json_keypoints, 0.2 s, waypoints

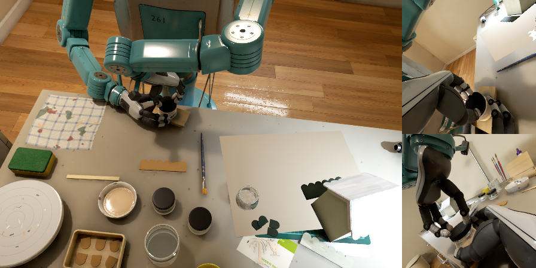R 387 10 792, -26 94 -21, 96 28 7, 57, tips 15 11 125, 21 82 126, 4 83 126. L 387 15 829, 0 1 -100, 52 -85 -1, 38, tips 15 -23 123, 22 -74 124, 3 -76 125. Camera 926 113 1485, -55 1 -83, -9 99 8
{"right": {"points": [417.2, -103.5, 816.8, 349.8, -0.7, 789.3, 423.2, 20.4, 794.8], "thumb": [15.1, 11.2, 124.7], "index": [21.1, 82.3, 125.5], "middle": [3.9, 83.2, 125.8]}, "left": {"points": [387.0, 14.1, 949.0, 401.8, -9.9, 828.8, 371.5, 39.4, 829.2], "thumb": [14.5, -22.6, 123.4], "index": [21.5, -74.4, 124.4], "middle": [3.4, -76.4, 124.8]}}

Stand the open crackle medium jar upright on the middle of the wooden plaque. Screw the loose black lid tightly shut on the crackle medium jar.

{"right": {"points": [419.6, -104.6, 815.5, 352.5, -1.8, 787.9, 425.4, 19.2, 793.3], "thumb": [15.2, 11.6, 124.7], "index": [21.1, 82.5, 125.5], "middle": [3.9, 83.0, 125.8]}, "left": {"points": [387.9, 14.8, 934.4, 398.5, -3.4, 814.4, 376.1, 32.8, 814.4], "thumb": [17.5, -44.4, 117.6], "index": [20.5, -58.8, 121.3], "middle": [4.4, -66.5, 122.6]}}
